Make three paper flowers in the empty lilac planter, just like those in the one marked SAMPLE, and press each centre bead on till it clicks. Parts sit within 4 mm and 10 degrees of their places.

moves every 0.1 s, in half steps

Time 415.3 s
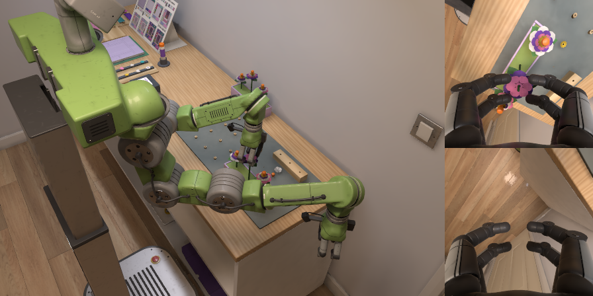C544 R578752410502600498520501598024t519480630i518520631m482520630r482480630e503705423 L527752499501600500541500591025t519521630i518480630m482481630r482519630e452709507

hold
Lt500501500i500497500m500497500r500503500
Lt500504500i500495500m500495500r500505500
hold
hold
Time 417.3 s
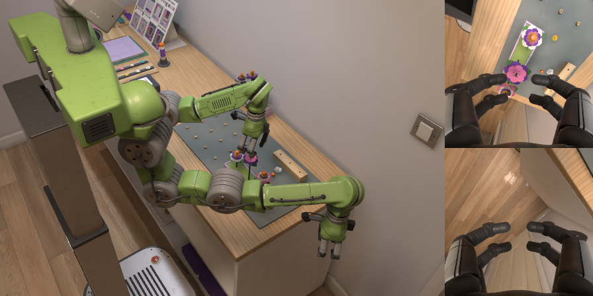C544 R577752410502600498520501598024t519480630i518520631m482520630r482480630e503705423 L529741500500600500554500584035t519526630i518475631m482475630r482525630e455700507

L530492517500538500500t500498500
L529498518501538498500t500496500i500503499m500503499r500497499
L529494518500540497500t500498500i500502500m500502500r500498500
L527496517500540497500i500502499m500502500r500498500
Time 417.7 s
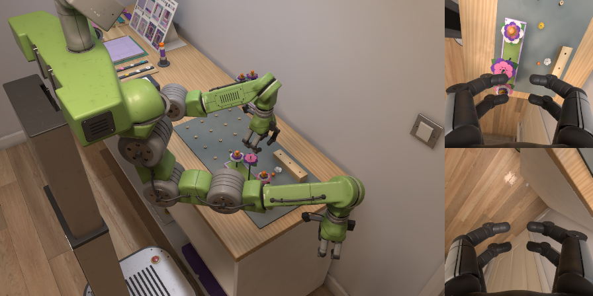C544 R578752410502600498520501598024t519480630i518520631m482520630r482480630e503705423 L536740504500600500575500566030t519523630i518477630m482476630r482523630e460694508

L528496516500538497500t500499500i500503499m500503500r500497500
L528502516500538500500t500501500i500501500m500500501r500500501
L527504517500538500500t500499499i500503499m500503499r500497499
L527508517500538497500t500499501i500500501m500501501r500499501
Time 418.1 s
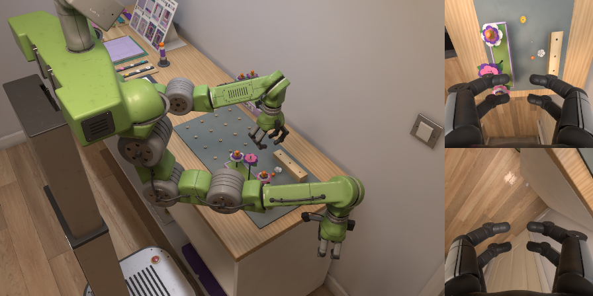C544 R578752410502600498520501598024t519480630i518520631m482520630r482480630e503705423 L542741507500600500590501543028t519523630i518479630m482478630r482522630e466689510

L525512516500538497500t500499500i500501500m500502499r500498499
L524514515500540497500t500498500i500503500m500504499r500496499
L522516514501540498500t500500501i500500501m500500501r500499500
L521516512500538497500t500498499i500503499m500503499r500497499
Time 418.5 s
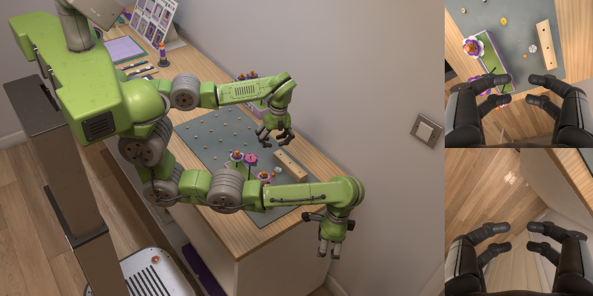C544 R578752410502600498520501598024t519480630i518520631m482520630r482480630e503705423 L548744510500600500599500516024t519521630i518481630m482481630r482519629e471686511

L519516511500538497500t500498500i500500501m500500501r500500501e522494506
L516512509500538497500i500502499m500502499r500499500
L508508506501536498500t500498499i500504499m500504499r500497499
L502500504501522498500t500500501i500500501m500499501r500501501
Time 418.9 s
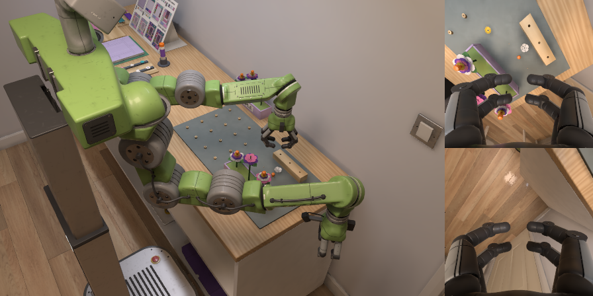C544 R578752410502600498520501598024t519480630i518520631m482520630r482480630e503706423 L552747512500600499599500489020t519519630i518483629m482483629r482518630e474684512

L497502500500510500500t500500501i500498501m500498501
hold
hold
R497500500 L494500501
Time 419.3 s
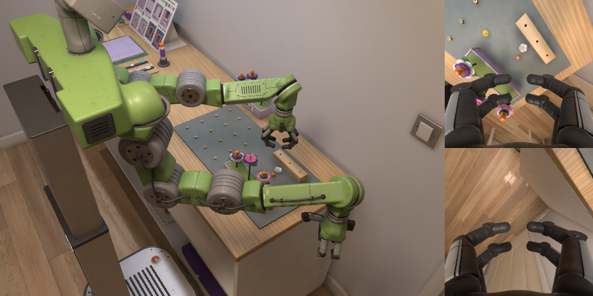C544 R578752410502600498520501598024t519480630i518520631m482520630r482480630e503706423 L552747512500600499599500484022t519519631i518481631m482481630r482519631e475683512

R497508500 L494508501
R497522500e503514500 L494522501e502526501
R497538500e503530500 L494540501e502542501
R496548502e503544500 L494550501e502548501
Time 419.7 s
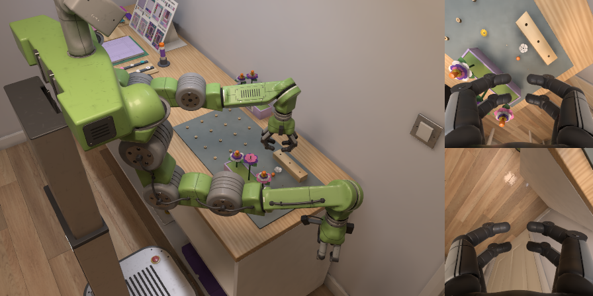C544 R578757410502600498520501598024t519480630i518520631m482520630r482480630e503709423 L552752512500600499599500485022t519519631i518481631m482481630r482519631e475688512

R497546500e503548500 L497546500e502544501
R497542500e503546500 L497542500e502542501
R496542499e504544498 L494540501e502542501
R496538499e504540498 L494538501e500538500
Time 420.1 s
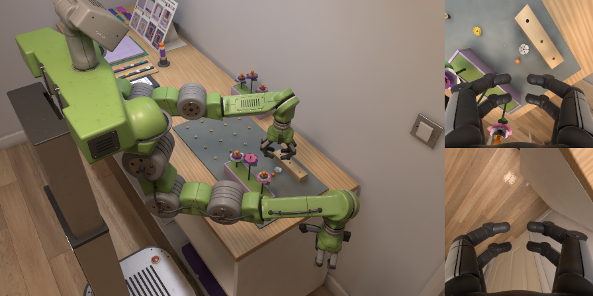C544 R578767410502600498520501598024t519480630i518520631m482520630r482480630e503719423 L552762512500600499599500485022t519519631i518481631m482481630r482519631e475698512

R496538499e506540499 L494538501e502538501
R497528500e506536499 L496530499e503534500
R497516500e506524499 L494516501e503524500
hold
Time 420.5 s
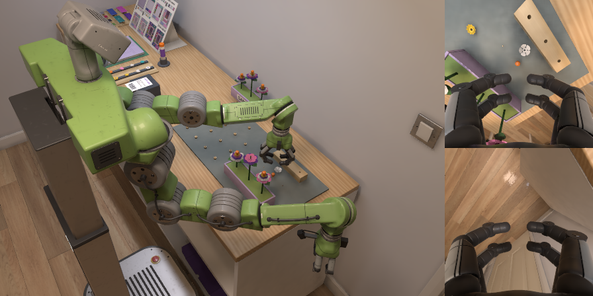C544 R578773410502600498520501598024t519480630i518520631m482520630r482480630e503726423 L552768512500600499599500484022t519519631i518481631m482481630r482519631e475705512

L494498501
hold
hold
L496506499
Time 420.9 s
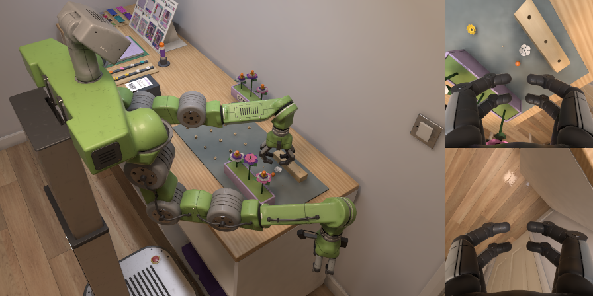C544 R577773410502600498520501598024t519480630i518520631m482520630r482480630e503726423 L552768512500600499599500485022t519519631i518481631m482481630r482519631e475705512

L496514499
L494526498
L493532500
L493540500
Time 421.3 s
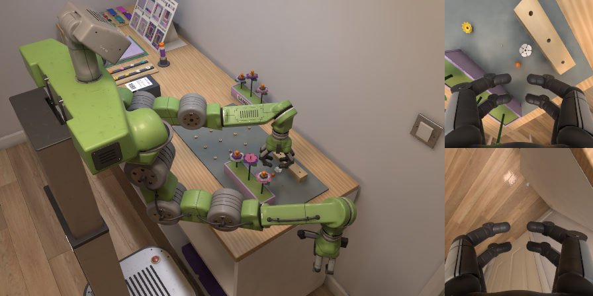C544 R578773410502600498520501598024t519480630i518520631m482520630r482480630e503726423 L552773512500600499599500485022t519519631i518481631m482481630r482519631e475708512

L494542501
L493546500
L493544500
L494540498
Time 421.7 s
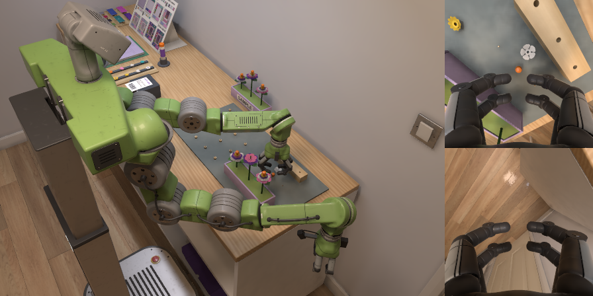C544 R577773410502600498520501598024t519480630i518520631m482520630r482480630e503726423 L551781512500600499599500485022t519519631i518481631m482481630r482519631e475711512

L496534499
L496528499
L496518502
L494508501
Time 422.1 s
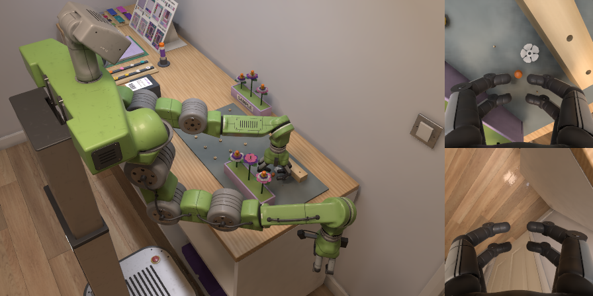C544 R578773410502600498520501598024t519480630i518520631m482520630r482480630e503726423 L551789512500600499599500485022t519519631i518481631m482481630r482519631e475712512

hold
hold
hold
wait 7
L493500500
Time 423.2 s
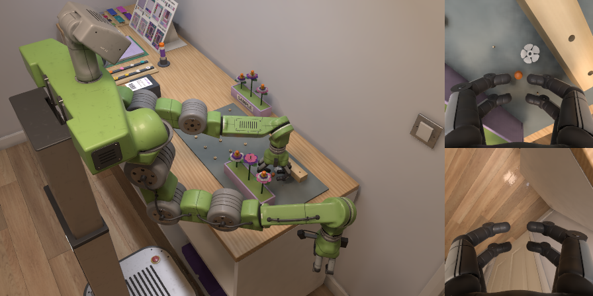C544 R577773410502600498520501598024t519480630i518520631m482520630r482480630e503726423 L551789512500600499599500485022t519519631i518481631m482481630r482519631e475713512

L494502498
L494506498
L494508498
L493514500
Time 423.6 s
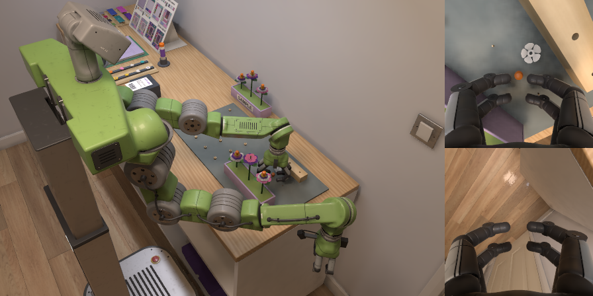C544 R577773410502600498520501598024t519480630i518520631m482520630r482480630e503726423 L551791511500600499599500485022t519519631i518481631m482481630r482519631e475713512

L494512501
L494508501
L493506500
L493502500
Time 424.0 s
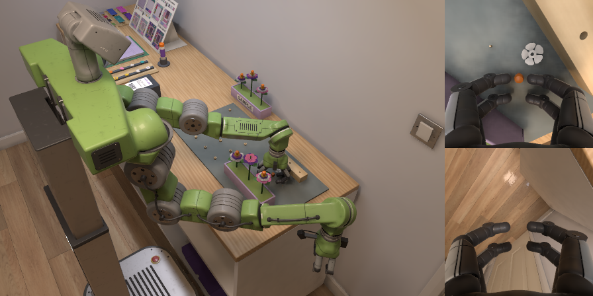C544 R578773410502600498520501598024t519480630i518520631m482520630r482480630e503726423 L551794511500600499599500485022t519519631i518481631m482481630r482519631e476713512

L494500501
hold
hold
hold
hold
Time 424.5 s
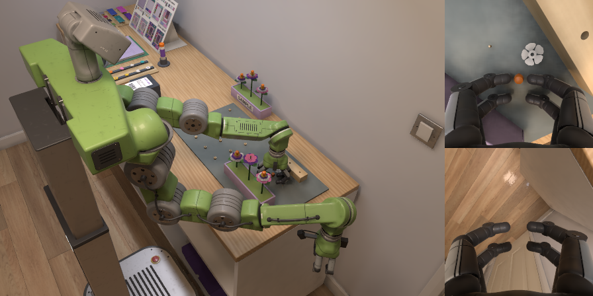C544 R577773410502600498520501598024t519480630i518520631m482520630r482480630e503726423 L551794511500600499599500485022t519519631i518481631m482481630r482519631e476713512

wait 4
Lt500494500i500505500m500505500r500495500
hold
Li500505500m500505500r500495500
Lt500497500i500505500m500505500r500495500
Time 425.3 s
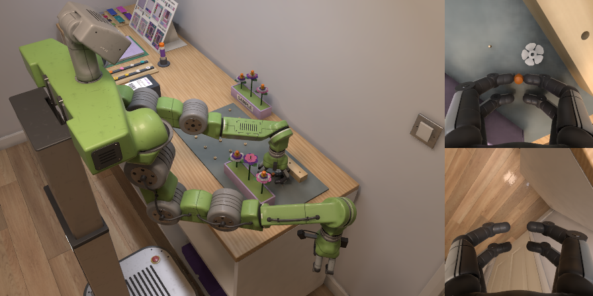C544 R577773410502600498520501598024t519480630i518520631m482520630r482480630e503726423 L551794511500600499599500485013t519514631i518485631m482486630r482514631e476713512

Lt500502500i500501500m500505500r500495500
Li500499500m500505501r500495500
Lm500505500r500495500
Lm500505500r500495500
